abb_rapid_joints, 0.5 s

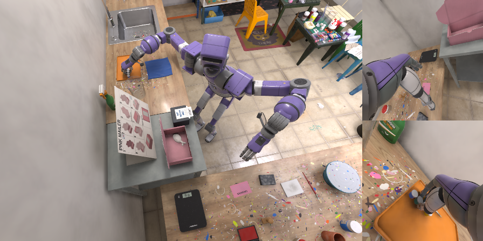R joints 126 111 -94 110 57 -55 29, 388 -603 29, 3 -24 -97, 91 -40 13, 9, tips 15 35 124, 22 61 125, 3 58 126, -13 55 121. L joints 89 125 -44 120 113 -60 3, 340 455 168, 0 0 -100, -100 0 0, 96, tips 15 12 123, 21 -106 124, 4 -106 125, -13 -107 122. Torso joints 360. Base. Camera 776 397 1065, -31 -33 -89, -69 73 -3
T_ROB_R: MoveAbsJ [126.5,111.2,-94.3,110.3,57.5,-55.4,29.0], vmax, fine, tool0;
T_ROB_R: g_MoveTo 9.5;
T_ROB_R: Set_thumb [15.1,35.5,123.7];
T_ROB_R: Set_index [21.6,61.4,125.2];
T_ROB_R: Set_middle [3.3,58.5,125.5];
T_ROB_R: Set_ring [-12.6,54.9,121.4];
T_ROB_L: MoveAbsJ [89.2,125.5,-44.1,119.5,113.0,-59.8,3.4], vmax, fine, tool0;
T_ROB_L: g_MoveTo 96.0;
T_ROB_L: Set_thumb [15.0,12.0,123.1];
T_ROB_L: Set_index [21.1,-105.6,124.2];
T_ROB_L: Set_middle [4.0,-106.2,125.3];
T_ROB_L: Set_ring [-12.6,-106.9,121.5];
Set_torso [360.0];
Set_base [0.0,0.0,0.0];

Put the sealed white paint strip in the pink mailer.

T_ROB_R: MoveAbsJ [129.6,108.5,-82.5,108.0,64.8,-68.3,21.6], vmax, fine, tool0;
T_ROB_R: g_MoveTo 0.0;
T_ROB_R: Set_thumb [18.1,63.5,110.7];
T_ROB_R: Set_index [20.1,42.4,117.2];
T_ROB_R: Set_middle [4.8,48.5,120.4];
T_ROB_R: Set_ring [-12.6,54.8,121.4];
